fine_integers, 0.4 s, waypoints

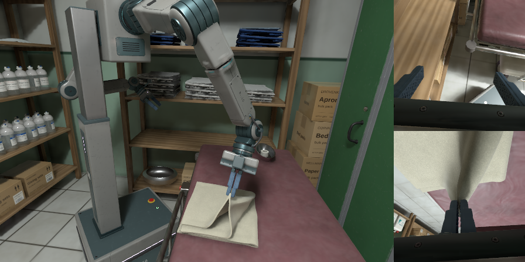R 104 -727 804, -47 -16 -87, 50 -86 -12, 3. L 313 144 890, 57 -45 -69, -62 -78 0, 110. Camera -333 -1102 1199, 58 74 -33, 79 -61 2
10382,-72670,80424,28964,8325,-8004,338,31288,14448,88954,25165,-8827,10887,11000

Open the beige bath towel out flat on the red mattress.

16141,-59909,87696,26901,7142,-10513,0,31263,14457,88959,25154,-8817,10884,11000
